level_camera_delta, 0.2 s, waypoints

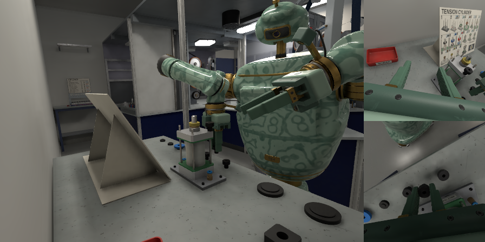R 109 214 643, 0 100 -1, 31 -1 -95, 22. L 136 55 385, -90 43 9, 10 0 99, 56. Base. Camera 1125, -1 18 98, 100 5 0

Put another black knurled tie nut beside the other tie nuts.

R500532500500500500478 L500500500 B500500500
